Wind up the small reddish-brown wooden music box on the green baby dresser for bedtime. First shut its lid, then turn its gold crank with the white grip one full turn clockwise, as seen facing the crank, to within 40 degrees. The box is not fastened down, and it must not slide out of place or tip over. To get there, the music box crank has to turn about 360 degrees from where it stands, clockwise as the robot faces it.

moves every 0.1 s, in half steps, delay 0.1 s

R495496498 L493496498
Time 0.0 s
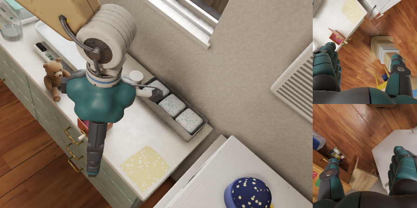C552 R573716167500600500498500600156t500404681i543593684m514593684r486593684l457593684e489650158 L496630324500600500502500400156t500597680i543407683m514407683r486407683l457407683e419533339

L495508498490496501500
L499528498475490502500
L499554503460482506500
L494576508443474507500
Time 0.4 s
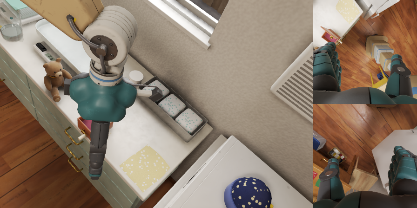C552 R572716167500600500498500600156t500404681i543593684m514593684r486593684l457593684e489650158 L497633323499600491506491401156t500597680i543407683m514407683r486407683l457407683e420537344

L488582508439470506500
L480574505444470504500
L475564496452472502500e487576541
L473558488458472500500e479568531
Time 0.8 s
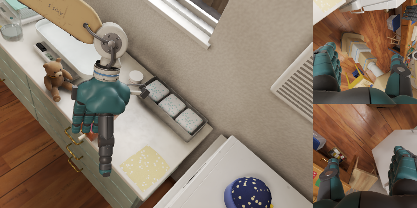C552 R573715168500600499498501600156t500404681i543593684m514593684r486593684l457593684e489650158 L496653324501583445529447421156t500597680i543407683m514407683r486407683l457407683e418563363

L471554489462470500500e456598537
L471554489462468500500
L461564486456460501500
L456574482451450500500
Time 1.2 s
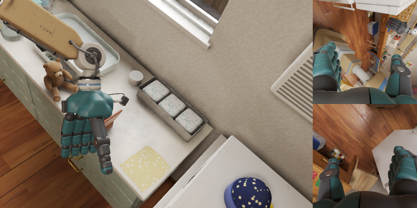C552 R572716167500600500498500600156t500404681i543593684m514593684r486593684l457593684e489650158 L493667321518561423545425451156t500597680i543407683m514407683r486407683l457407683e409584371

L455572480455442499500
L456568477461438499500
L462560481466434501500
L470554487470432504500
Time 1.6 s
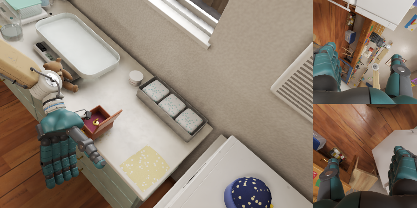C552 R572715167500600500498500600156t500404681i543593684m514593684r486593684l457593684e489650158 L484684318554533423555417503156t500597680i543407683m514407683r486407683l457407683e386608370

L482550502476432510500
L491552518476432515500
L502562535472434516500
L507576551466436518500
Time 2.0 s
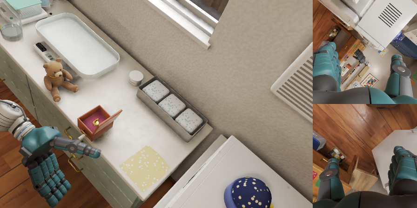C552 R572716167500600500498500600156t500404681i543593684m514593684r486593684l457593684e490649158 L482697321586525455547426548156t500597680i543407683m514407683r486407683l457407683e360629354

L508592552462442518500
L503604546461450516500
L499588528466464512500
L498560511477478508500
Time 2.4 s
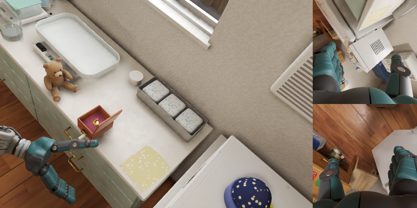C552 R572716167500600500498500600156t500404681i543593684m514593684r486593684l457593684e490649159 L484718332595526486526451583156t500597680i543407683m514407683r486407683l457407683e353653332

L497528503489490506500
L496506501
hold
hold
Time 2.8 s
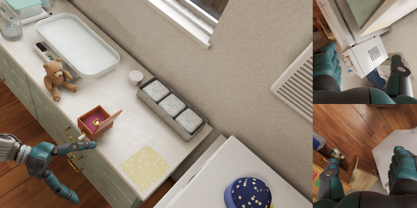C552 R572716167500600500498500600156t500404681i543593684m514593684r486593684l457593684e490649158 L484725333596528490521458588156t500597680i543407683m514407683r486407683l457407683e354659325

hold
hold
L497494497
L497492497
hold
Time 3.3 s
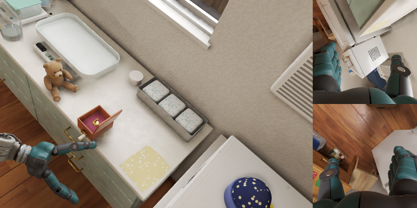C552 R572716167500600500498500600156t500404681i543593684m514593684r486593684l457593684e490649158 L484724333595528490522458588156t500597680i543407683m514407683r486407683l457407683e354658326

hold
L528502526500496500500
L559506554
L561502561502498499500
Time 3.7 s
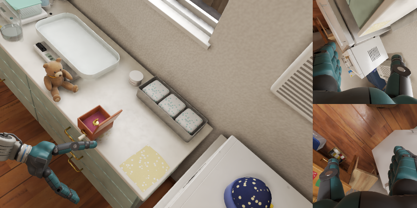C552 R572715167500600500498500600156t500404681i543593684m514593684r486593684l457593684e490649159 L486725335595529491521458588156t500597680i543407683m514407683r486407683l457407683e356659327

L541496558
L504486549500498500500
L472480541
L459480540
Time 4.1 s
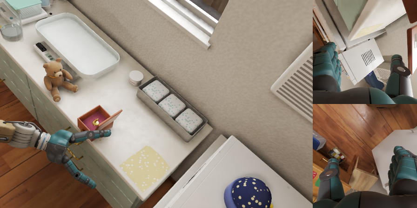C552 R573716167500600500498500600156t500404681i543593684m514593684r486593684l457593684e490649159 L496725347596528492520458588156t500597680i543407683m514407683r486407683l457407683e365659336

L459482542
L456490545
L451500547
L448512546
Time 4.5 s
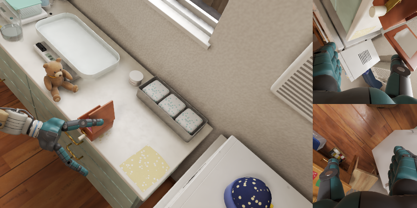C552 R572716167500600500498500600156t500404681i543593684m514593684r486593684l457593684e490649158 L486722358595529492520458589156t500596680i543407683m514407683r486407683l457407683e362650343

L449524541
L456536537
L462542532
L472542524
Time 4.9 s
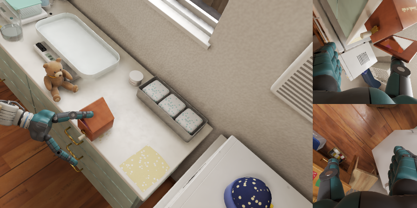C552 R572715167500600500498500600156t500404681i543593684m514593684r486593684l457593684e490649158 L476727367595529492520458588156t500596680i543407683m514407683r486407683l457407683e362650343

L480538515
L486530509
L491520503
L494514500
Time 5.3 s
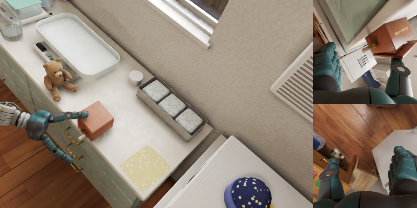C552 R572716167500600500498500600156t500404681i543593684m514593684r486593684l457593684e490649158 L471736372596528492520458589156t500596680i543407683m514407683r486407683l457407683e366656340

L497510499
L497506499
L498504501
hold
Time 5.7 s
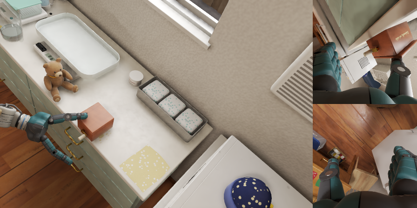C552 R572716167500600500498500600156t500404681i543593684m514593684r486593684l457593684e490649158 L471739372596528492520457588156t500597680i543407683m514407683r486407683l457407683e368658339

hold
L488492483496500501500
L477484465
L471490440496500501500t500499501
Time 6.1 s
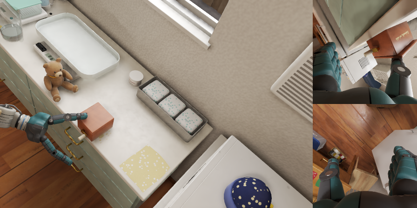C552 R572716167500600500498500600156t500404681i543593684m514593684r486593684l457593684e490649158 L470739371596528492520457588156t500597680i543407683m514407683r486407683l457407683e366658339

L475502422
L493516431
L513524451
L521526469
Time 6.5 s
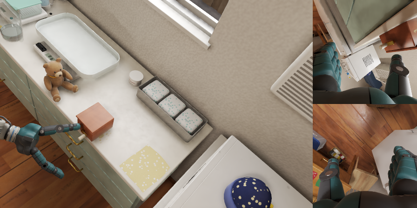C552 R572716167500600500498500600156t500404681i543593684m514593684r486593684l457593684e490649158 L466740357595529493519458589156t500597680i543407683m514407683r486407683l457407683e358658332

L523522480
L521522480
L520522478
L516524480
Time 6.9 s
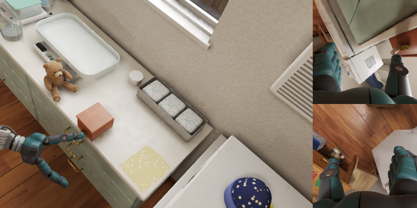C552 R573716167500600500498500600156t500404681i543593684m514593684r486593684l457593684e490649159 L471746352596528492520459589156t500596681i543407683m514407683r486407683l457407683e363664327

L513528483
L507532491
L499532498t500500499
L491528505
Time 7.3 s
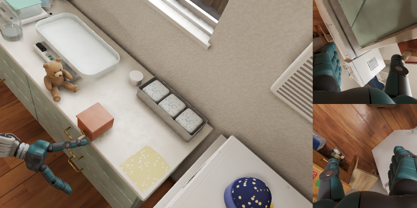C552 R572716167500600500498500600156t500404681i543593684m514593684r486593684l457593684e490649158 L474753348596528492520458589156t500596681i543407683m514407683r486407683l457407683e368670324

L485524512
L480518515
L477514520
L476506523t500503499
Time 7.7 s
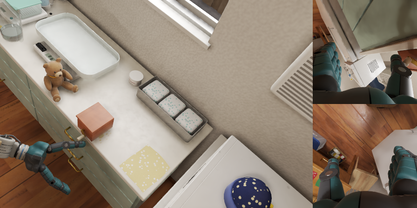C552 R572716167500600500498500600156t500404681i543593684m514593684r486593684l457593684e490649158 L472759351595529492520459589156t500594681i543407683m514407683r486407683l457407683e373673324

L474500522t500504498
L474492522
L472484522
L472474522t500504499
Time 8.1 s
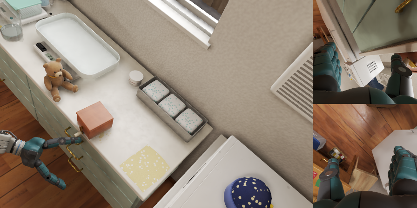C552 R572716167500600500498500600156t500404681i543593684m514593684r486593684l457593684e490649158 L467761356595529492520459589156t500595680i543407683m514407683r486407683l457407683e375672326

L475470519
L484466514
L490464508
L496462499t500500499
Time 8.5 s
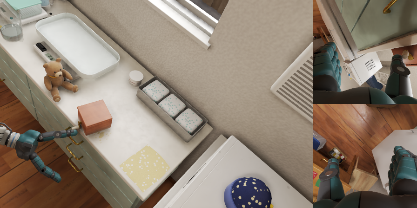C552 R572716167500600500498500600156t500404681i543593684m514593684r486593684l457593684e490649158 L462755360595529492520459589156t500598680i543407683m514407683r486407683l457407683e369668329

L502462495t500498501
L509466489
L514470485
L519476481
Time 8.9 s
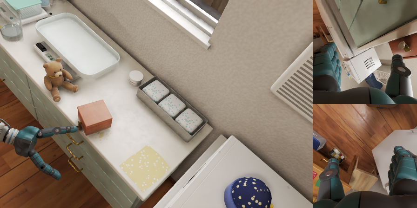C552 R572716167500600500498500600156t500404681i543593684m514593684r486593684l457593684e490649158 L463748360595529492520459589156t500598680i543407683m514407683r486407683l457407683e363662331

L521482476
L523490475t500499500
L521496476
L518500479
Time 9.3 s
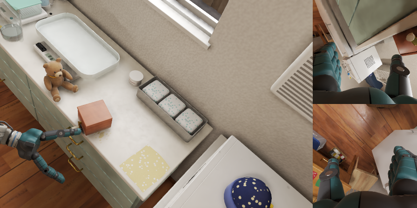C552 R572716167500600500498500600156t500404681i543593684m514593684r486593684l457593684e490649158 L467745355595529492520459589156t500597680i543407683m514407683r486407683l457407683e361662330

L512504485
L506502492
hold
hold
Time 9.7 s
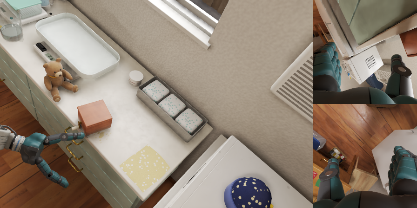C552 R572716167500600500498500600156t500404681i543593684m514593684r486593684l457593684e490649158 L471746352595529492520459589156t500596680i543407683m514407683r486407683l457407683e362664328

L488492519
L477490544
L463494566
L455498577
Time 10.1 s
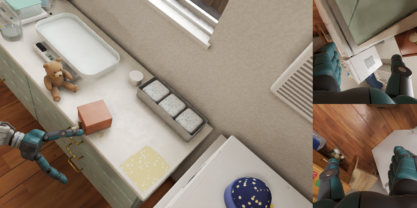C552 R572716167500600500498500600156t500404681i543593684m514593684r486593684l457593684e490649158 L468745357595529492520459589156t500596680i543407683m514407683r486407683l457407683e363662331

L451502585
L459504584
L474510577
L490518563
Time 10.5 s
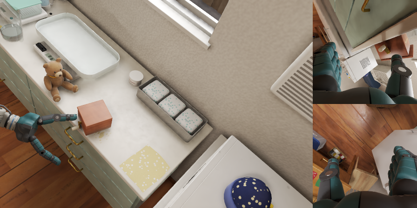C552 R572716167500600500498500600156t500404681i543593684m514593684r486593684l457593684e490649158 L458746376595529491521459589156t500596680i543407683m514407683r486407683l457407683e370661338

L507518551
L523516536
L533512516
L530506494
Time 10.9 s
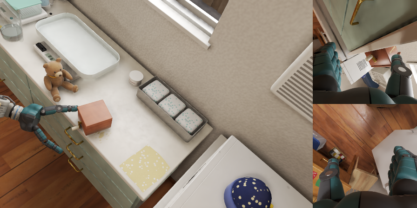C552 R572716167500600500498500600156t500404681i543593684m514593684r486593684l457593684e490649158 L459750388595529491521459589156t500596680i543407683m514407683r486407683l457407683e391667341

L521502480
L507498478
L501496478
R497498499 L500494477t500499501
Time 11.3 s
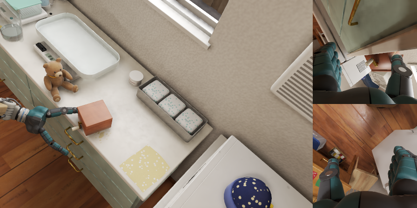C552 R572715167500600500498500600156t500404681i543593684m514593684r486593684l457593684e489649158 L464751386595529492520459589156t500597680i543407683m514407683r486407683l457407683e391668340

L502494476t500498501
L503494473
L502494474t500497502
L500494475
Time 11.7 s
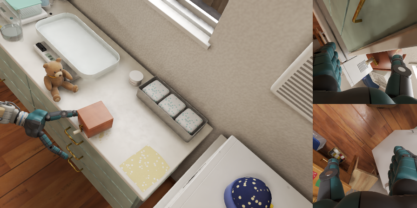C552 R572716167500600500498500600156t500404681i543593684m514593684r486593684l457593684e490649158 L464751382595529492519459589156t500598679i543407683m514407683r486407683l457407683e383667339

L500494477t500497502
L502494480t500496502
L502494482
L501496485
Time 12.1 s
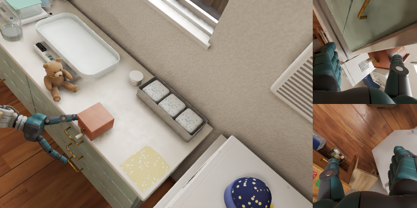C552 R572716167500600500498500600156t500404681i543593684m514593684r486593684l457593684e490649158 L465751377595529492519459589156t500597680i543407683m514407683r486407683l457407683e379666337

L499496490t500497501
L498496494
hold
hold
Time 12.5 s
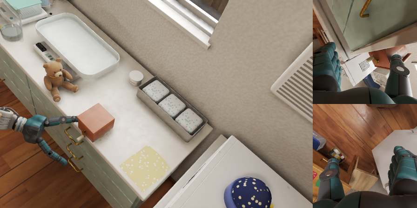C552 R572716167500600500498500600156t500404681i543593684m514593684r486593684l457593684e490649158 L465751376595529492520459589156t500596681i543407683m514407683r486407683l457407683e377666336

L488494496
L478490491500500500500
L473484476497494497500
L477482457494488494500t500501500
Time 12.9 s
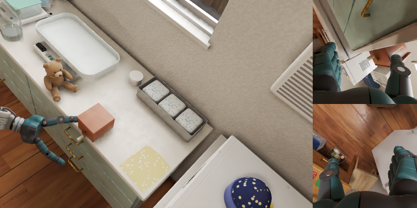C552 R572716167500600500498500600156t500404681i543593684m514593684r486593684l457593684e490649158 L462750374596528493519459589156t500595681i543407683m514407683r486407683l457407683e375665336

L496478440489480491500t500502499
L522474429485474488500
L548478431485472486500
L566482439485472486500
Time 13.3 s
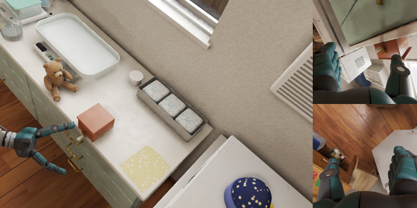C552 R572716167500600500498500600156t500404681i543593684m514593684r486593684l457593684e490649158 L464746361597521507500467594156t500596681i543407683m514407683r486407683l457407683e362664327

L573486449485472486500
L573490454483472487500
L560498466485474488500
L543506479488476489500
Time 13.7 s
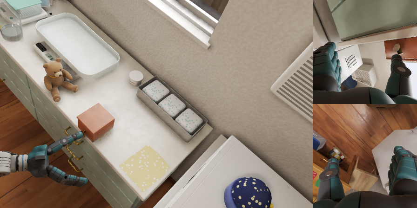C552 R573716167500600500498500600156t500404681i543593684m514593684r486593684l457593684e490649159 L480744351596514526477480595156t500596680i543407683m514407683r486407683l457407683e364673313

L522510490492486494500
L503508497
L494508502
L494510502
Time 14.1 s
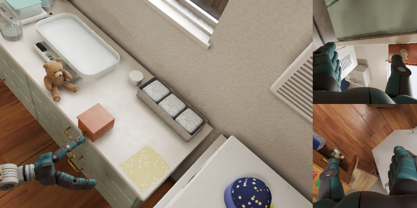C552 R572716167500600500498500600156t500404681i543593684m514593684r486593684l457593684e490649159 L484746349593512534468486593156t500596680i543407683m514407683r486407683l457407683e369678307

L495510504
L493508505
L492506503
L492506503
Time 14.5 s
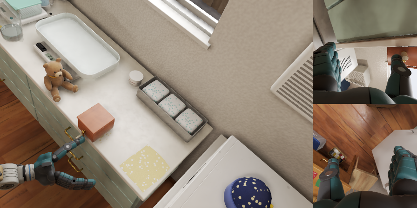C552 R572716167500600500498500600156t500404681i543593684m514593684r486593684l457593684e490649159 L484749350593512534468485594156t500596680i543407683m514407683r486407683l457407683e371679307

L493504505
L493502505
hold
hold
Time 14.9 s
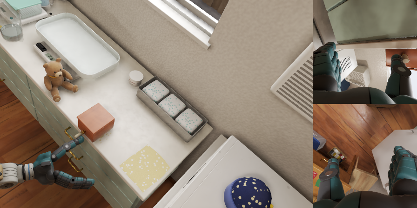C552 R572716167500600500498500600156t500404681i543593684m514593684r486593684l457593684e490649159 L483750351593512534468485594156t500596680i543407683m514407683r486407683l457407683e372679308

hold
L492500503t500501500
L487504506
L483504512
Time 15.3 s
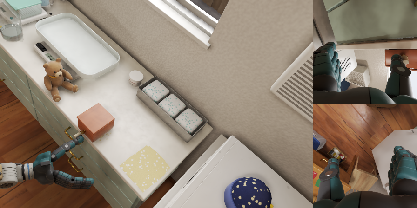C552 R572716167500600500498500600156t500404681i543593684m514593684r486593684l457593684e490649159 L482751352593512534468485594156t500596681i543407683m514407683r486407683l457407683e372679308

L482502515
L478496516
L478486516
L480478515
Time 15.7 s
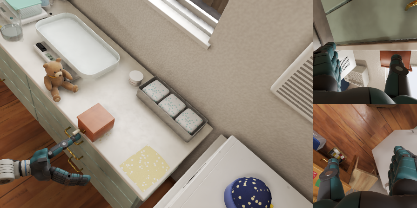C552 R572716167500600500498500600156t500404681i543593684m514593684r486593684l457593684e490649159 L478751356593512534468486594156t500596681i543407683m514407683r486407683l457407683e371678310

L483474512
L489470506
L492466503t500502499
L499466498
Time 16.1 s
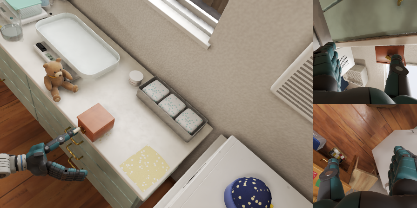C552 R572716167500600500498500600156t500404681i543593684m514593684r486593684l457593684e490649159 L475747358593512534468486594156t500596681i543407683m514407683r486407683l457407683e366675312

L504468494
L509470489
L512474485t500500499
L517478481t500499499
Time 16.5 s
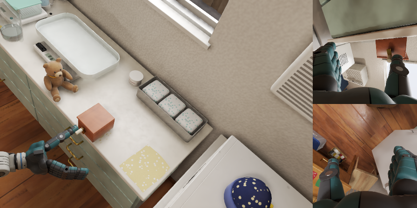C552 R572716167500600500498500600156t500404681i543593684m514593684r486593684l457593684e490649159 L476740357593512534468486594156t500598680i543407683m514407683r486407683l457407683e362672313

L520482478
L518490479t500498500
L518498479
L517502481
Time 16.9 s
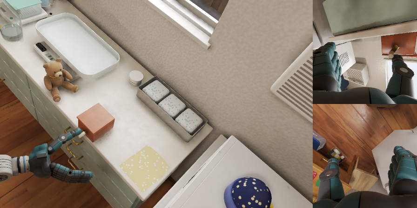C552 R572716167500600500498500600156t500404681i543593684m514593684r486593684l457593684e490649159 L481738353593512534468486593156t500597679i543407683m514407683r486407683l457407683e362673311

L514504485t500498501
L508506487
L507506489t500498502
hold
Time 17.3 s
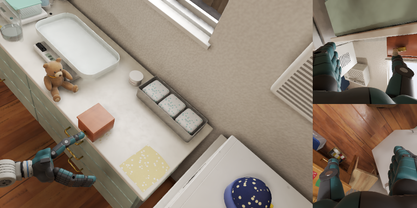C552 R572716167500600500498500600156t500404681i543593684m514593684r486593684l457593684e490649159 L484740350593512534468485593156t500597679i543407683m514407683r486407683l457407683e364675308

hold
hold
L493490492
L485480480
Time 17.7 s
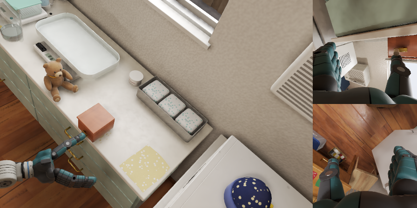C552 R572716167500600500498500600156t500404681i543593684m514593684r486593684l457593684e490649159 L484740350593512534468485594156t500596681i543407683m514407683r486407683l457407683e365676308

L469476464t500501500
L455474450
L446472441
L444472441
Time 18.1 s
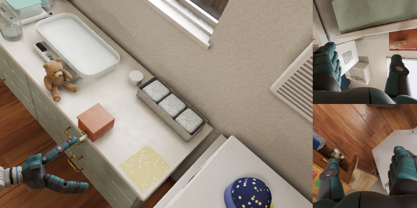C552 R572716167500600500498500600156t500404681i543593684m514593684r486593684l457593684e490649159 L477735341593512534468486593156t500597681i543407683m514407683r486407683l457407683e357672302

L453474451
L469478466
L483488482
hold
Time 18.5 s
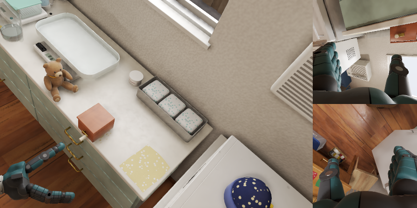C552 R572716167500600500498500600156t500404681i543593684m514593684r486593684l457593684e490649159 L468731332593512534467485593156t500597680i543407683m514407683r486407683l457407683e348667291

hold
hold
hold
hold
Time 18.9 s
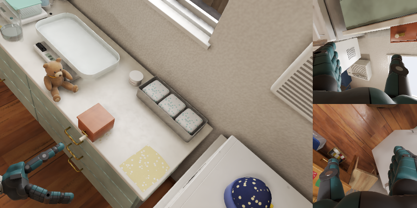C552 R572716167500600500498500600156t500404681i543593684m514593684r486593684l457593684e490649159 L468731332593512534468486594156t500597680i543407683m514407683r486407683l457407683e348667290

L499496498
hold
hold
hold
